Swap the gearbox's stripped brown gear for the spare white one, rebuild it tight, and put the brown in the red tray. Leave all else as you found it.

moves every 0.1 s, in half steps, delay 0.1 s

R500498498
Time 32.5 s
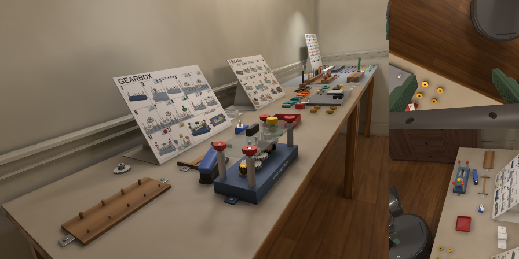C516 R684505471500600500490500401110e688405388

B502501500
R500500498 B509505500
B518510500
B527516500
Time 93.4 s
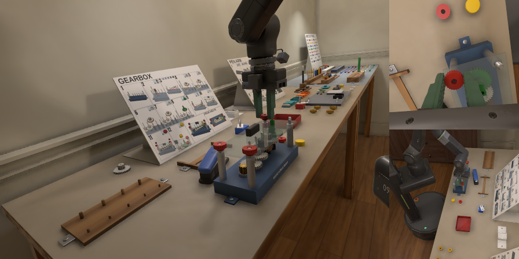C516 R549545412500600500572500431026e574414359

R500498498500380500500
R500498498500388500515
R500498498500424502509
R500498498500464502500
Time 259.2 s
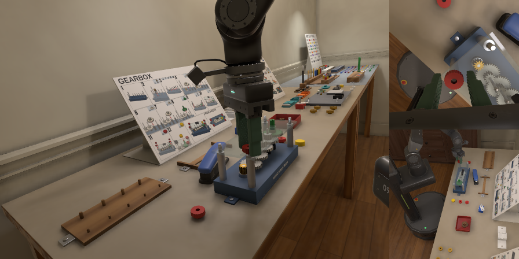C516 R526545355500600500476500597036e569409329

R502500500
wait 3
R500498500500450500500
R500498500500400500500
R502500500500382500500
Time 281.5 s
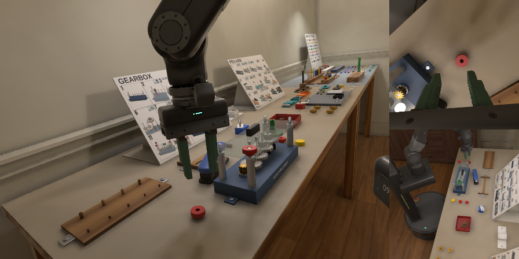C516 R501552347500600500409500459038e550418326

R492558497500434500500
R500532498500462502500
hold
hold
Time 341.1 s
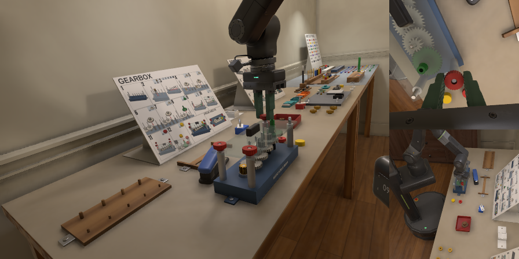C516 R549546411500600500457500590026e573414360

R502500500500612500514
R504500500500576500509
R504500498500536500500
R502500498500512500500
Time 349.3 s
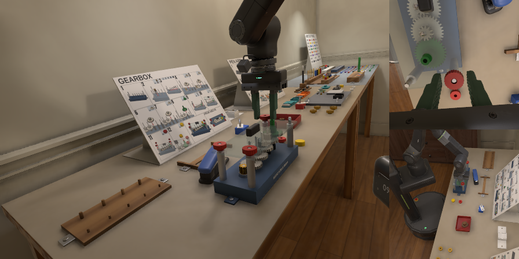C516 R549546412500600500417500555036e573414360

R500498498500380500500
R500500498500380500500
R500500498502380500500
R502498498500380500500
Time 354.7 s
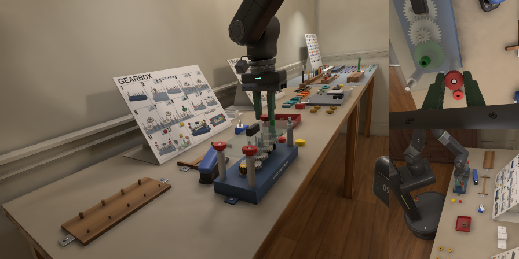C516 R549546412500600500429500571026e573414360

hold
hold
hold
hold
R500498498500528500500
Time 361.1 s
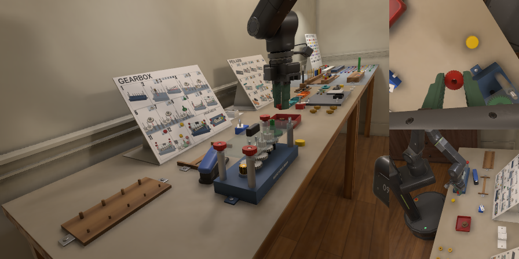C516 R565541427499600500540500408026e582414366

R493468432500400500500
R492488424498400500500
R490506421500402500500
R490518427500404500500
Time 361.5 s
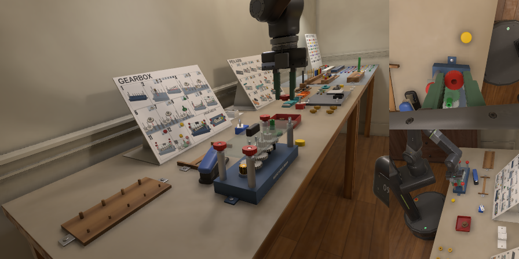C516 R564534413500600500591500459026e586408353

R492530445500414500500
R496534466500430500500
R498524484500458500500
hold
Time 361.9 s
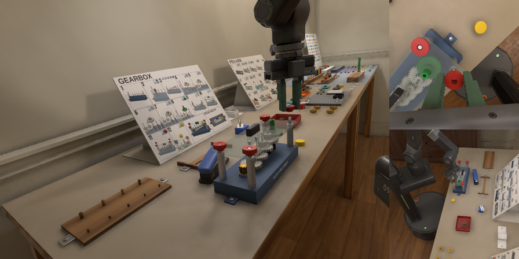C516 R562540401500600500598500521026e584407350

hold
hold
R500500500
R500502500
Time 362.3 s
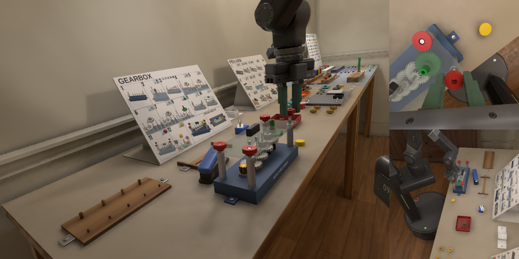C516 R562541401500600501596500527026e584408350

R500506500
R500508498
R500510498
R502510498
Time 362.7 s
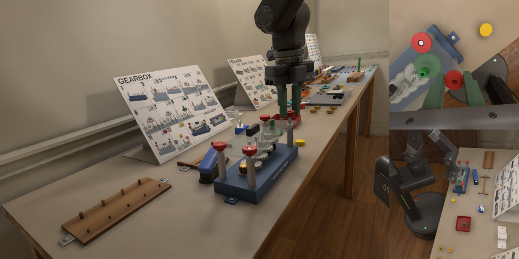C516 R562543401500600500596500527026e583408351

R502510498
R500510498
hold
hold
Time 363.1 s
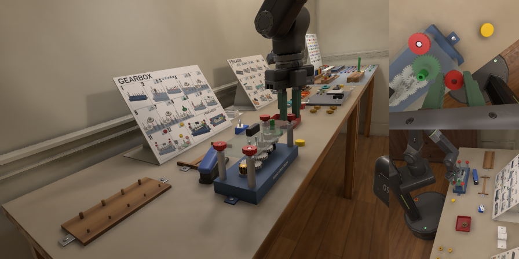C516 R562545401500600500596500527026e581409353

R502500500500508500500
R502500500500548500500
R502500498500594500500
R502500498500616500500
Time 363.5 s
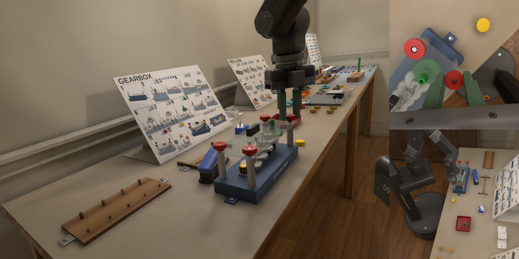C516 R562545401500600500600500503026e581409353

R502500498500620500500
R502500498500620500500
R500500498500620500500
R500500498500620500500
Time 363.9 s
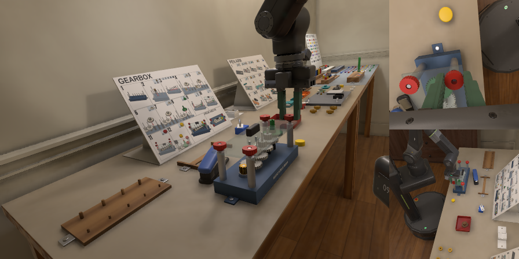C516 R562545401500600500566500425026e581409353

R500500498500620500500
R500500500500620500500
R500500500500620500500
R500500500500620502500
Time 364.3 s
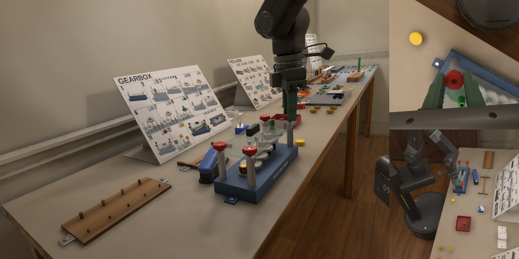C516 R562545401500600500483500402026e581409353

R500500500500620502500
R500500500500620500500
R500500500500620500500
R500500500500620500500
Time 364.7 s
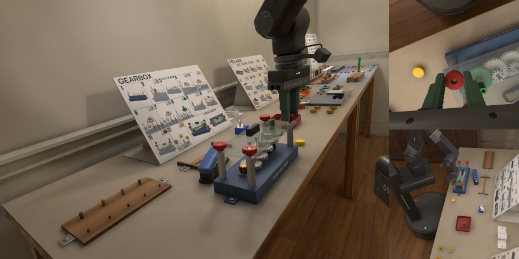C516 R562545401500600500412500452026e581409353

R500500500500620500500
R502500500500620500500
R502500500500620500500
R502500500500620500500
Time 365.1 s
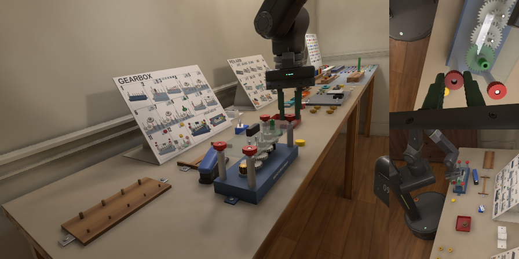C516 R562545401500600500407500538026e581409353

R502500500500620500500
R502500500502620500500
R502500500502620500500
R502500500500620500500
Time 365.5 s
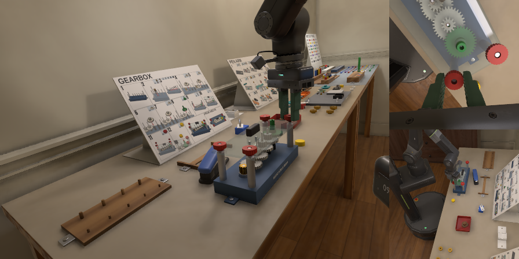C516 R562545401500600500471500596026e581409353

R502500500500612500514
R502500500500576500510
R502500500500536500500
R502500500500512500500
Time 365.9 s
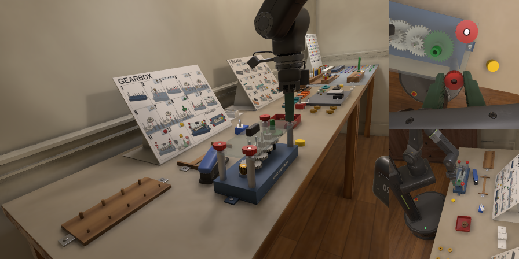C516 R562545401500600500537500593026e581409353

hold
hold
hold
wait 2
R500500498502450500500
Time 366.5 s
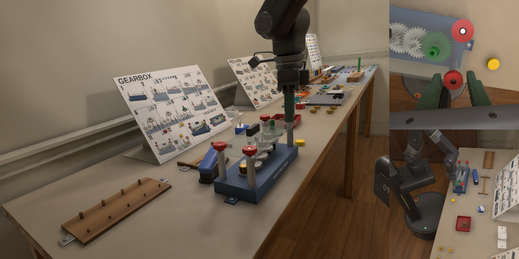C516 R562545401500600500539500592036e581409354

R500500498502400500500
R500498498500382500500
R502498498500382500500
R502498498500380500500
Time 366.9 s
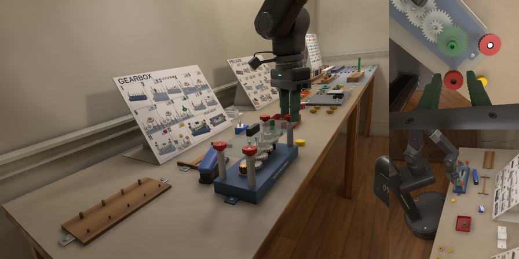C516 R562545401500600500472500596036e581409353

R500498498500380500500
R500498498500380500500
R500500498500380500500
R502500498500380500500
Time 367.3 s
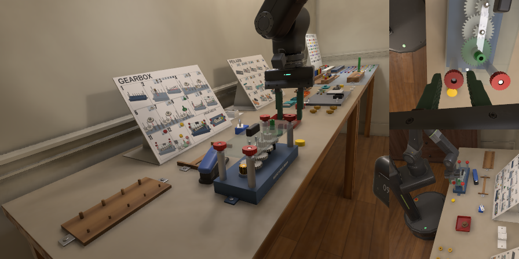C516 R562545401500600500408500539036e581409353

R500500498500380500500
R500498498500380500500
R500498498500380500500
R502498498500380500500
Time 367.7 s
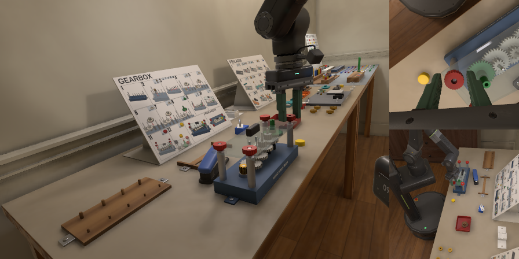C516 R562545401500600500412500453036e581409353

R502500498500380500500
R500500498500380500500
R500498498502380500500
R500498498502380500500
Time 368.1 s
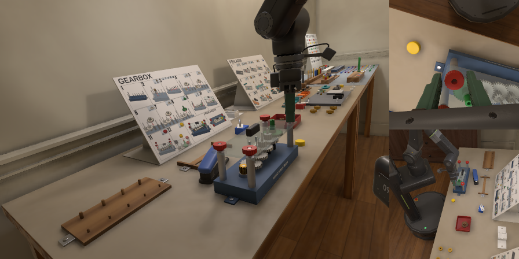C516 R562545401500600500482500402036e581409353

R502498498500382500500
R502500500500382500500
R500500500500380500500
R500498498500380500500
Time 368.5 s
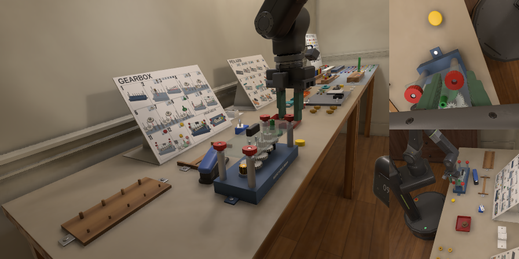C516 R562545401500600500564500423036e581409353

R500498498500380500500
R502498498500380500500
R500500498500388500480
R500500498500424502500
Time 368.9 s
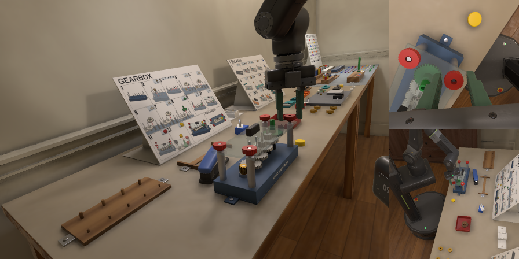C516 R562545401500600500600500501036e581409353

R500498498500464502500
R502498498500488500500
hold
hold
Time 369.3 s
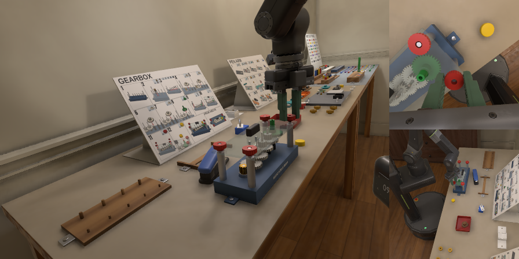C516 R562545401500600500596500528026e581409353

hold
hold
R502498498500550500500
R502498498500598500500
R502498498500618500500
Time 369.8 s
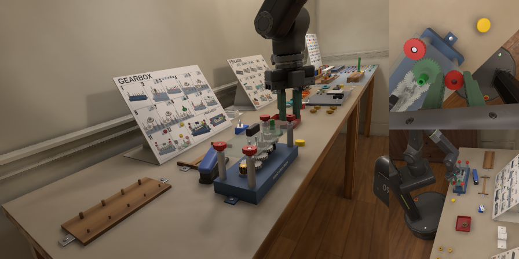C516 R562545401500600500600500503026e581409353

R502498498500620500500
R502498498500620500500
R500498498500620500500
R500498498500620500500
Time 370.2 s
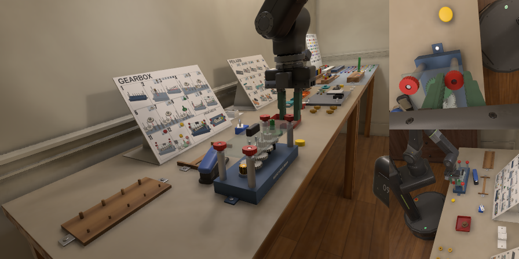C516 R562545401500600500566500425026e581409353

R500498498500620500500
R500498498500620500500
R500498500500620500500
R500498500500620500500
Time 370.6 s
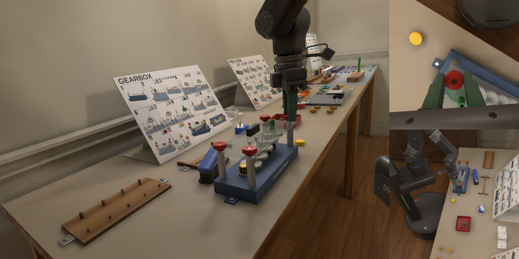C516 R562545401500600500483500402026e581409353

R500498500500620500500
R500498500500620500500
R500498500500620500500
R500498500500620500500
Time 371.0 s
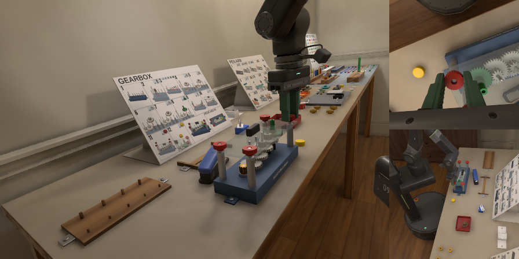C516 R562545401500600500412500452026e581409353

R500498500500620500500
R500498500500620500500
R502498500500620500500
R502498500500620500500
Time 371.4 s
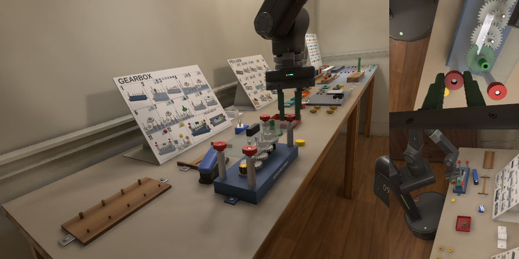C516 R562545401500600500407500538026e581409353

R502498500500620500500
R502498500500620500500
R502498500502620500500
R502498500502620500500
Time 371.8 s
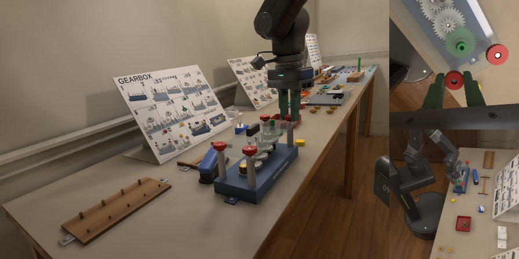C516 R562545401500600500471500596026e581409353

R502498500500612500514
R502498500500576500510
R502498500502536500500
R502498500500512500500
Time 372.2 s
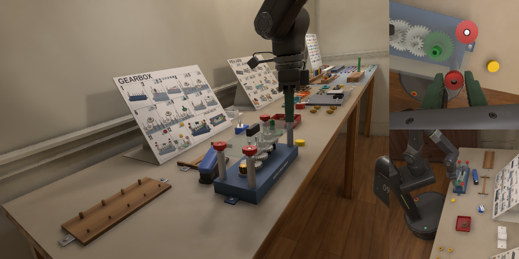C516 R562545401500600500537500593039e581409354

hold
hold
hold
hold
R502500498502450500500
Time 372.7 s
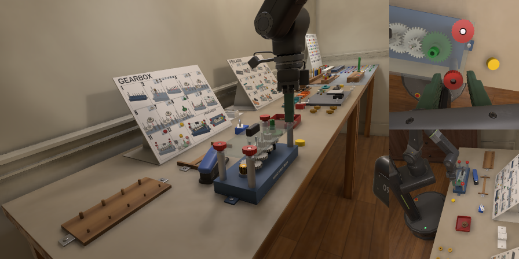C516 R562545401500600500539501592036e581409354

R502500498502402500500
R500498496500382500500
R500498498500380500500
R500498498500380500500
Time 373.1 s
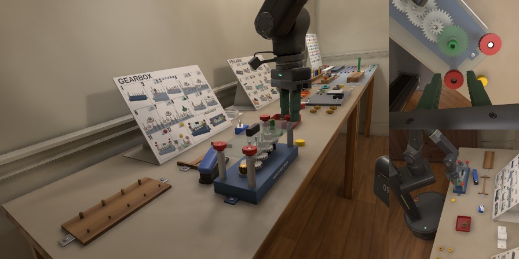C516 R562545401500600500472500596036e581409353

R500500498500380500500
R500500498500380500500
R502500498500380500500
R502498498500380500500
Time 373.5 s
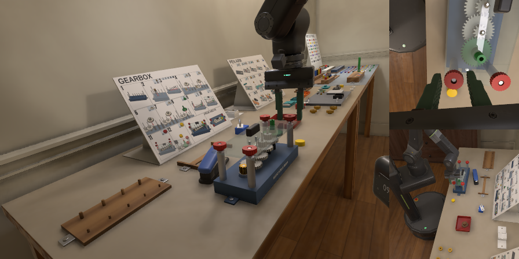C516 R562545401500600500408500539036e581409353

R500498498500380500500
R500498498500380500500
R500500498500380500500
R502500500500382500500
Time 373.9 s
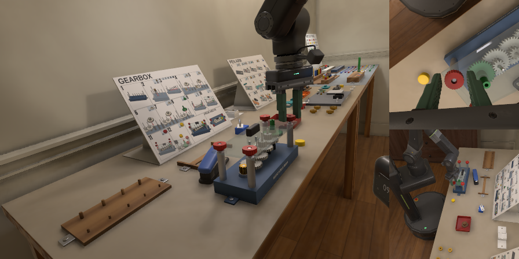C516 R562545401500600500412500452036e581409353

R502500500500382500500
R500498498500380500500
R500498498500380500500
R500498498502380500500
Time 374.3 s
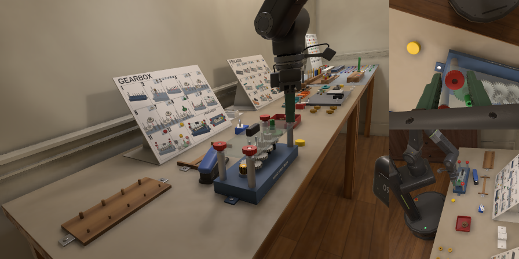C516 R562545401500600500481500402036e581409354

R502500498502380500500
R500500498500380500500
R500500498500380500500
R500498498500380500500
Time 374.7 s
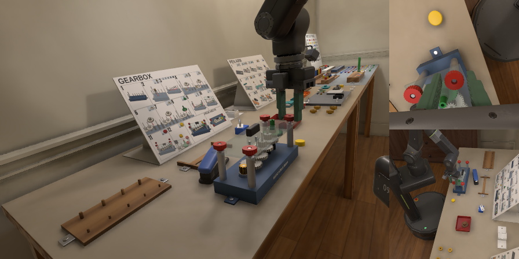C516 R562545401500600500564500424036e581409353

R502498498500380500500
R502498498500380500500
R500500498500388500480
R500500498500424500500
